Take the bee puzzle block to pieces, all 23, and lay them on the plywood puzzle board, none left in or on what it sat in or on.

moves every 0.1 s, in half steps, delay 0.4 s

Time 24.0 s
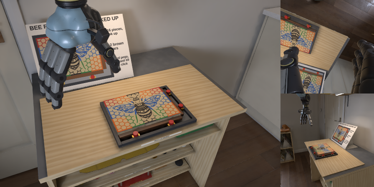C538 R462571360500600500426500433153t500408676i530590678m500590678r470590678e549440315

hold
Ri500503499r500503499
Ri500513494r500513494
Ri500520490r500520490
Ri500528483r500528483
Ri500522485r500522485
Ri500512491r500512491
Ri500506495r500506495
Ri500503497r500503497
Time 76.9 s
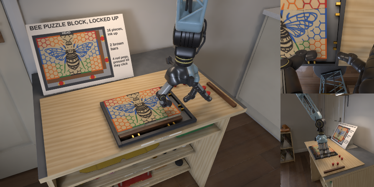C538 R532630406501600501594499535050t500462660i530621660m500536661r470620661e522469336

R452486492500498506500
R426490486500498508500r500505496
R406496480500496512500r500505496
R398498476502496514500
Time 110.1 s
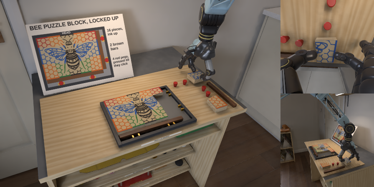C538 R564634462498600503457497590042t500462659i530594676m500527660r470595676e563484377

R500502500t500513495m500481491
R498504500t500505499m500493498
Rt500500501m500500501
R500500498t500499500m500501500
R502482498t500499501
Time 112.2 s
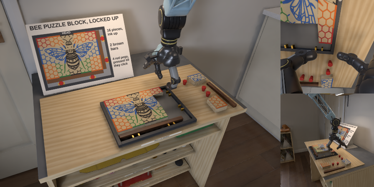C538 R521629437499600501457498590050t500462659i530625657m500535661r470624657e540476359

R502508500
hold
hold
hold
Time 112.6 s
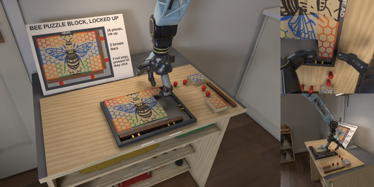C538 R516636434499600501457499590050t500462659i530625657m500535661r470624657e535479359

Rt500504499m500497499
Rt500505499m500495499
hold
Rm500496499
Rt500502500m500494500
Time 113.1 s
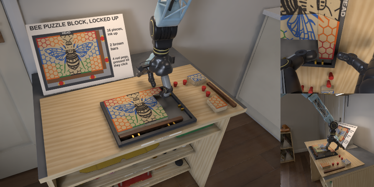C538 R516636434499600501457498590050t500462659i530625657m500535661r470624657e535480359

Rt500505500
Rt500506500m500495500
Rm500495500
Rt500501499m500495498
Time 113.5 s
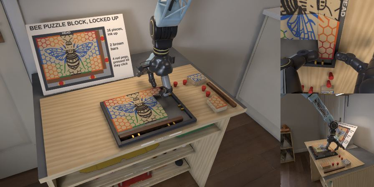C538 R516636434499600501457498590040t500467658i530625657m500530660r470624657e535480359

Rt500507496i500497503m500486493r500496503
Rt500510495i500493506m500482491r500494505
Rt500511495i500492506m500483492r500493506
Rt500513494i500492506m500481491r500493505
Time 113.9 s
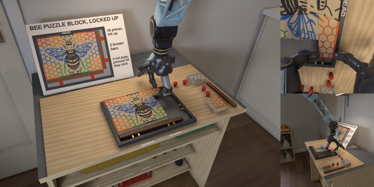C538 R516636434499600501457498590033t500470659i530625657m500526661r470624657e535480359

Ri500492506r500492506
Ri500492505m500480491r500492505
Rt500514494i500492505m500479490r500493505
Rt500514493i500492505m500478489r500493505
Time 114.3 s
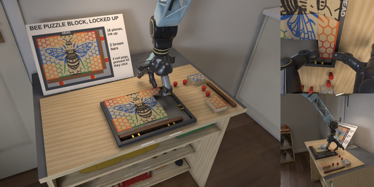C538 R516636434499600501457498590033t500469658i530617663m500525660r470618662e535480359

R500498500t500515493i500492505r500493504
R500488500i500492505m500477488r500492505
R500474498t500516492i500494503m500476488r500492504
R500462498i500496502r500493504
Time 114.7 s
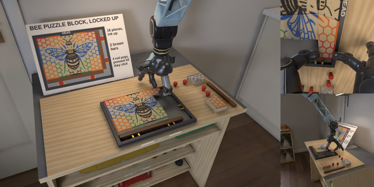C538 R516636434499600501457498590033t500469658i530608669m500525660r470609668e535480359

R500456498
R510454496i500497501m500476487r500496502
R526456490
R560470478e528460482
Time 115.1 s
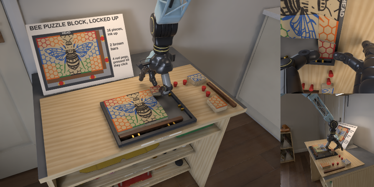C538 R516633434499600501457498590032t500469659i530599675m500525660r470600674e535478358

R590484468500500500500
R608494460
R612496458502500500500
R610498456
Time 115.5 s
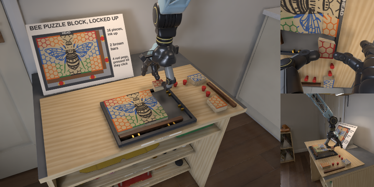C538 R519624433499600502457498590032t500469659i530596676m500525660r470596676e538472354

R606500456
R596512462500500500500
R578528468i500499500
R548548480500500500500
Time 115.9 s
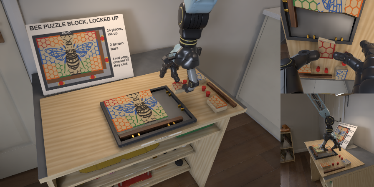C538 R540623425499600503457497590032t500469659i530596676m500525660r470595676e548463352

R518560492
R504556500
R500540502
R500520502
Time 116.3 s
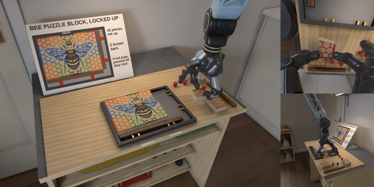C538 R558626418498600504456496590032t500469659i530595676m500525660r470595676e560458354

hold
R500500500
hold
hold
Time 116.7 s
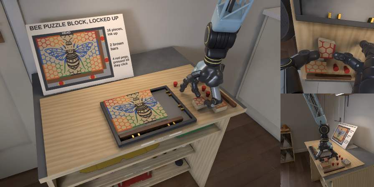C538 R559636417498600503457496590032t500469659i530594676m500525660r470595676e561464360

R500502500t500509496m500487495
Rt500499500m500499500
Rm500501500
R500498500
R500482498t500498500m500502500
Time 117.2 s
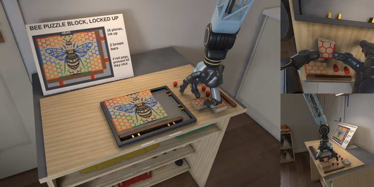C538 R559637417498600503457496590032t500469659i530594676m500525660r470595676e561465361

R494462496500502500500t500498500i500506498m500503500r500505497
R468454490498516502500t500495500i500515492m500506500r500516491
R438462484496534502500t500494501i500517491m500508499r500520488
R412480476492550502500t500496500i500516490r500519488e420500458
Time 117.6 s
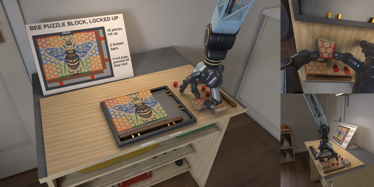C538 R559637417498600503457496590033t500469659i530594676m500525661r470595676e561465361

R402494470492560502500i500514490m500504500r500514490
R396500468492564504500i500512491r500509493
R396496468492564506500i500509493r500506495
R394494466492562506500
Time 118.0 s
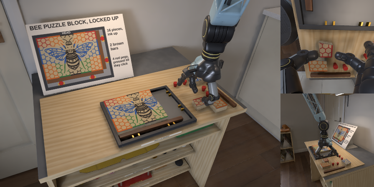C538 R553629416497600503467497594043t500465659i530607670m500531661r470608669e557461355

R392496466494562508500
R392500466496564508500
R396502468496564508500
R396504466496564510500
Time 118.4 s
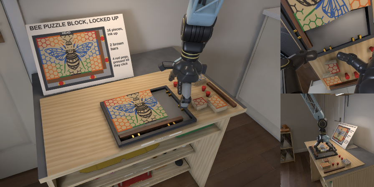C538 R533628409495600498510502599048t500463658i530623658m500535660r470623659e541462347

R392506464498564510500
R392504464500564510500e446510446
R394504466500562510500e444514444
R414508472500550508500
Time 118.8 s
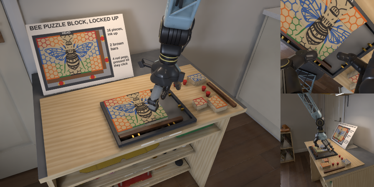C538 R512628402490599498552507585048t500463658i530625657m500535660r470624657e529464338

R438514482502536506500
R468520492502520504500
R488526496
R502528500
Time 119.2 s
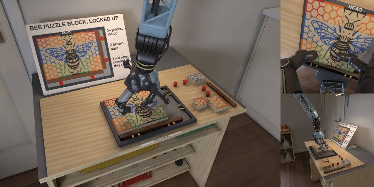C538 R490629395483599503583512554048t500463658i530625657m500535660r470624657e518467328

R504528500
R510522504
R518516508i500499501r500495505
R526514510r500494506
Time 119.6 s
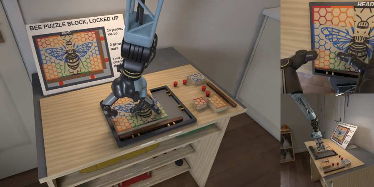C538 R482632393482598507591514538048t500463658i530625657m500535660r470627655e513470324

R526512510r500493507
R526512510r500492508
R524510510r500491509
R518500506r500489510
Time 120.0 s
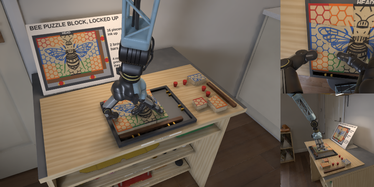C538 R483634393486599508592510539048t500463658i530625657m500534660r470631650e510472322

R510490502i500499500r500488511
R512476500496498510500i500499500r500487512
R524468504496500506500i500502498r500488510
R560476512494504496500i500503497r500490509
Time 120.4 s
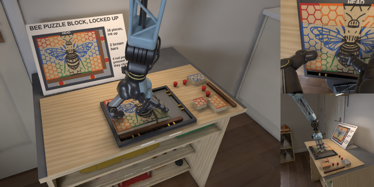C538 R488634395486599508592510539047t500463658i530625657m500534660r470632650e512471325

R594492520492506488500i500503497r500501500
R616504522492508482500i500505496r500506495
R616506522492508482500i500505496r500506494e492516512
R596506514494508484500e486518508
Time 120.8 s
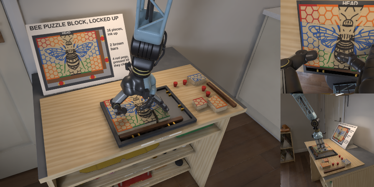C538 R491630395484599507591512539048t500463658i530620661m500534660r470620661e516467326

R570508512496506486500r500505496e486518508
R540504508
R516502504498500496500
Rr500504496
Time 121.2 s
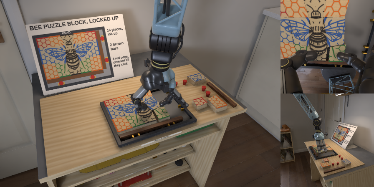C538 R511629400494600503594504533048t500463658i530622660m500535660r470620661e517468328

R500500500500500498500
Rr500503497
Rr500504496
R490496498
